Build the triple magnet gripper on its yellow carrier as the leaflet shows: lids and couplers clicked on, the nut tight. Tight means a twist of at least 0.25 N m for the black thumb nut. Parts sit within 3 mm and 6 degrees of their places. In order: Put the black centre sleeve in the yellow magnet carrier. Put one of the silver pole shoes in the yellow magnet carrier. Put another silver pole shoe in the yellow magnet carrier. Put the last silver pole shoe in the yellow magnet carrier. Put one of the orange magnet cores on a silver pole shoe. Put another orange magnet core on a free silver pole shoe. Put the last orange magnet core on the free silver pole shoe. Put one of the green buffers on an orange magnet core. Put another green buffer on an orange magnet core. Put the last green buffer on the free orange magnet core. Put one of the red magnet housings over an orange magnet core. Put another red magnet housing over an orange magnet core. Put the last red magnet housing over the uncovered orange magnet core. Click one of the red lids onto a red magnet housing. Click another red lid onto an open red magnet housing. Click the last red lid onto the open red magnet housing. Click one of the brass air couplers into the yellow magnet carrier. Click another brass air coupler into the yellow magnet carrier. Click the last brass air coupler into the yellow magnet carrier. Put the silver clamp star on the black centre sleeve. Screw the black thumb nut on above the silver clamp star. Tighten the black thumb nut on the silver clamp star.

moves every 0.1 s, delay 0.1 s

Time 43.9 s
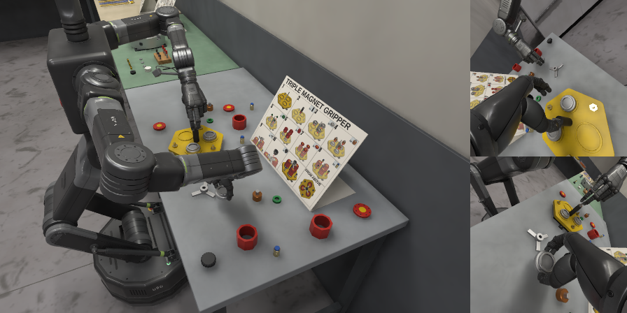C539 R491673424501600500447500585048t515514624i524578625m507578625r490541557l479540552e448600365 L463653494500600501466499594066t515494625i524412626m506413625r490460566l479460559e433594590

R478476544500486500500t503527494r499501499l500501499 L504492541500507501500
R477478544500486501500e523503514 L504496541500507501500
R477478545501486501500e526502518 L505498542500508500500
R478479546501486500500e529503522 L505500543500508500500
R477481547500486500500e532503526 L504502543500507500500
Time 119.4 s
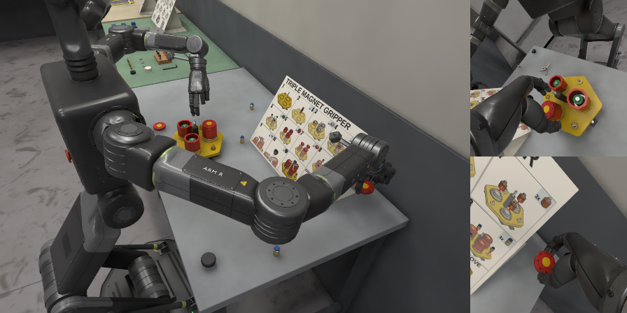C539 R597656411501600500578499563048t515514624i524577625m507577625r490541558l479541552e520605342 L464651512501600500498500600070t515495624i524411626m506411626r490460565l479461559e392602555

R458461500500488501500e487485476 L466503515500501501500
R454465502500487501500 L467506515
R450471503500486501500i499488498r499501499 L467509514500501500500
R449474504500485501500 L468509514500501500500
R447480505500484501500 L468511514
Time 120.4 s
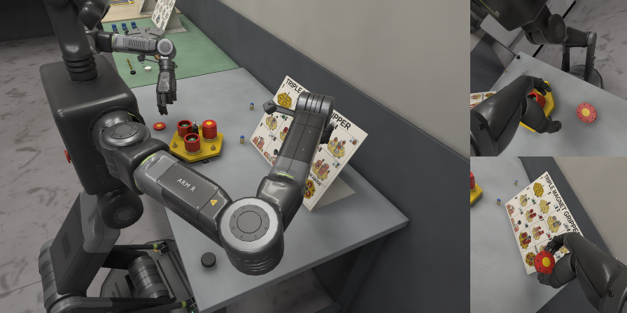C539 R547629416501600500538500592048t515514624i524577625m507577625r489543556l478542551e507597324 L431660527500600500501500600070t515495624i524411626m506411626r490460566l479461559e360601550

R447500519500482501500 L478523511
R448502522500482501500e507497507 L482525509
R450505524500482501500 L489524506
R452506526500482501500 L495522503
R453508528500482501500 L499519501
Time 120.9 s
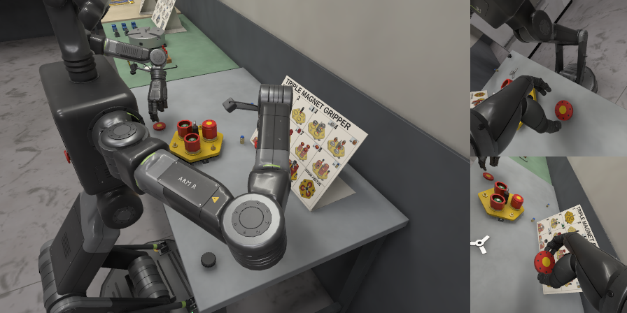C539 R522629425501600500511500599048t515514624i524577625m507577625r489543556l478542551e510596326 L421671532500600501502499600070t515495624i524411626m506411626r490460566l479461559e353601547

R455509530500483501500 L500515500
R456510532500483500500 L500510500
R458510534500483500500e523503544 L500506500
R460511535500483501500e521502548
R461513536501484501500e518505552
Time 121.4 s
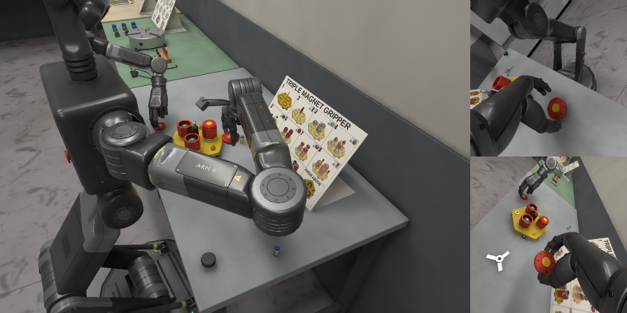C539 R496634442501600500476501597048t515514624i524577625m507577625r489543556l478542551e521598344 L420680533500600501502499600070t515495624i524411626m506411626r490460566l479461559e355602548

R462514537501484500500e515507555
R463516537500484500500e511509559
R465516538500485500500e506510560
R467519539501485501500e501512558
R469519540501485500500
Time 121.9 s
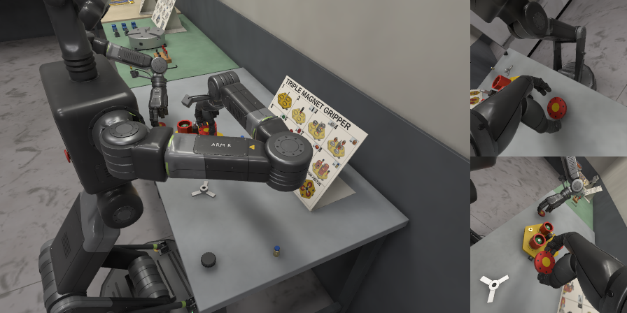C539 R476643462501600499449501586048t515514624i524577625m507577625r489543556l478542551e528601374 L420680533500600501502499600070t515495624i524411626m506411626r490460566l479461559e355602548

R471520539501486500500
R474521536501488500500
R480520530501490500500
R488521519501493500500
R494522509
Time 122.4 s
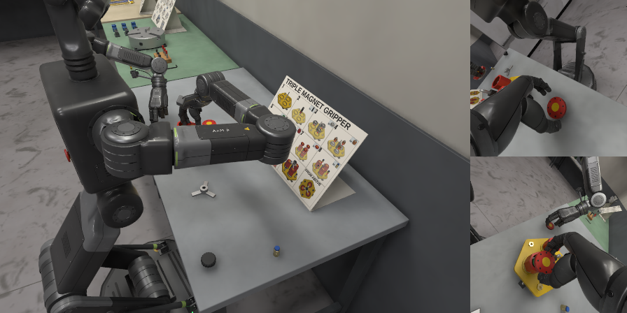C539 R462653482501600500431501572048t515514624i524577625m507577625r489543556l478542551e524608401 L420680533500600501502499600070t515495624i524411626m506411626r490460566l479461559e355602548

R498518502
R500512500t502523496m499489498
R500505499
hold
R500499499
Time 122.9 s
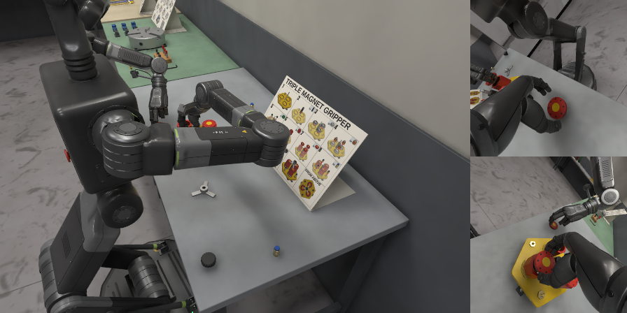C539 R461662484501600500429500570048t515514624i524577625m506577625r489543556l478542551e522614404 L420680533500600501502499600070t515495624i524411626m506411626r490460566l479461559e355602548

hold
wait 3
R501499498 L501499498
hold
R501499498
hold
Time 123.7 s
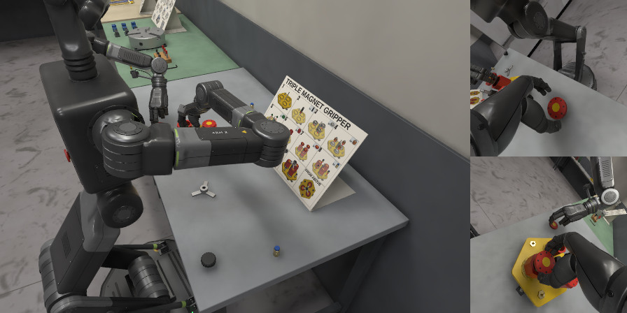C539 R461662484501600500429500570048t515514624i524577625m506577625r489543556l478542551e522614403 L420680532500600501502499600070t515495624i524411626m506411626r490460566l479461559e355602548

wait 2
R500500499500499500500 L500500499
L501502499
R500501499500499500500 L501504499
R501501499500499500500 L500505499
L499504499
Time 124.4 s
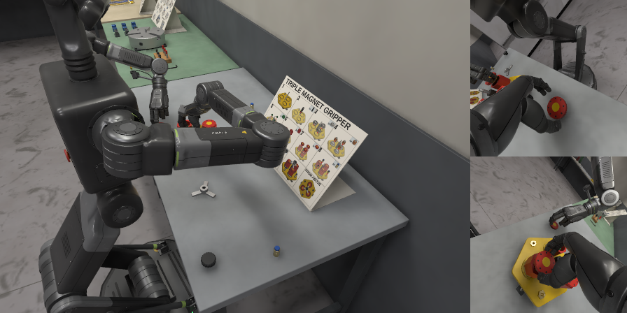C539 R461662484501600500428500569048t515514624i524577625m506577625r489543556l478542551e522614403 L420681532500600501502499600070t515495624i524411626m506411626r490460566l479461559e356603548

R500500500500499500500 L500504499
R500500500 L500504499
R500500499 L500504499
R501500499 L500504500
R500501499 L500504500
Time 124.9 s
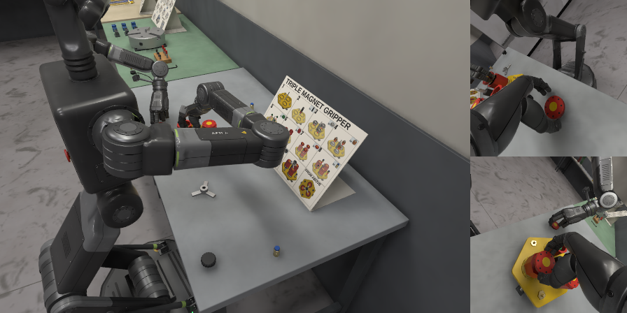C539 R461663484501600500427500568048t515514624i524577625m506577625r489543556l478542551e522615403 L420684532500600501502499600070t515495624i524411626m506411626r490460566l479461559e356603549

R500502499 L500504499
R500503499t501523496i498488498m500490498 L500503499
R500504499 L500502499
R500504498
R500504498
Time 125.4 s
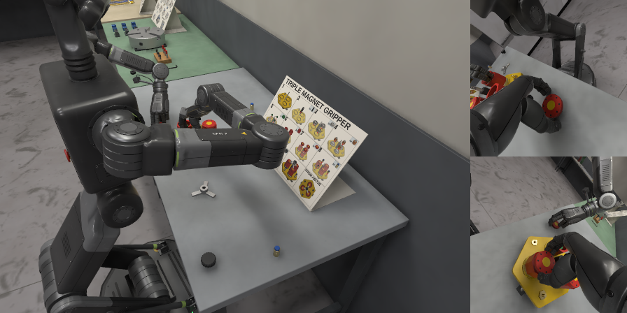C539 R461665484501600500427500568048t515515624i524577625m506577626r489543556l478542551e522616403 L420686533500600501502499600070t515495624i524411626m506411626r490460566l479461559e357604549

R500505499
R500506499
R501508498 L501499499
R501508498
R501499500500500500500
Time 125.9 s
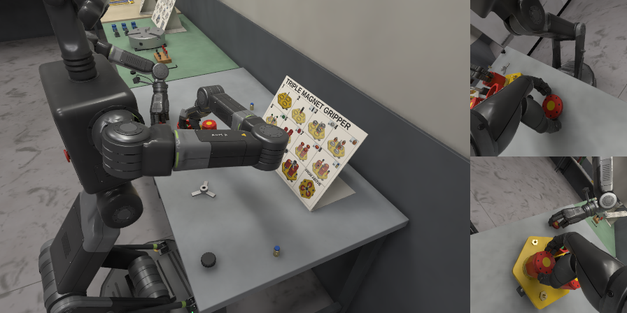C539 R461666484500600501427499568048t515514624i524577625m506577626r489543556l478542551e522617403 L420686532500600501502499600070t515495624i524411626m506411626r490460566l479461559e357604549

R501499499
hold
hold
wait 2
R500500498499500500500t500522496i499489498
Rt500511499i499495500m500495499 Lt500494500i500505500m500506500
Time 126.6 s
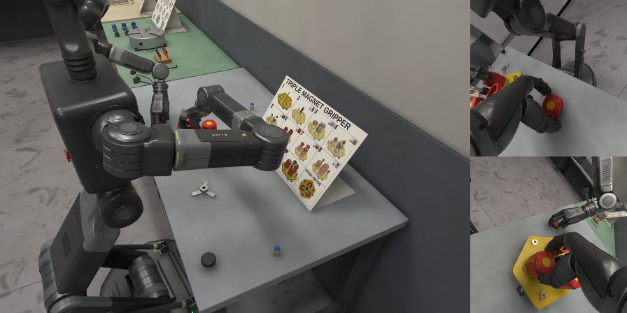C539 R461666484500600501427499568048t515514624i524577625m506577626r489543556l478542551e522617403 L420686533500600501502499600070t515495624i524411626m506411626r490460566l479461559e357604549

Rt501500500i500501500m500499500 Lt500489500i500511500m500512500
R500499499t501499500m500501500 L500499499t500489500i500511500m500512500
Rt501498500i500501500m500502500 Lt500489500i500511500m500512500
Rt500498500i500502500m500502500 Lt500501500i500504500m500501500
R500498499t500497500i500503500m500503500 Lt501493499m500503498r500500499l500500499
